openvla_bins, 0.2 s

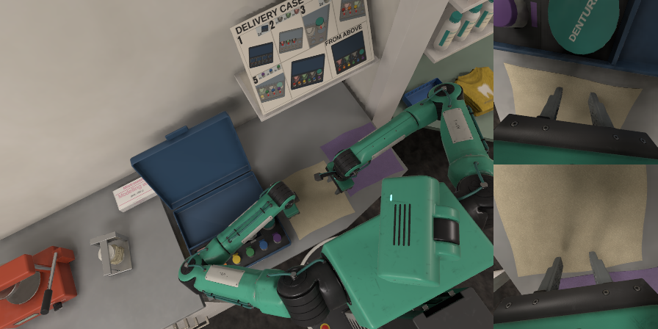R 338 82 1371, 1 43 90, -43 -81 39, 46. L 168 164 1364, 26 30 92, -43 -81 39, 45. Base. Camera 1365, -14 -37 -92

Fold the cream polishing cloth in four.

128 130 132 128 128 128 107 129 130 132 128 128 128 105 128 128 128
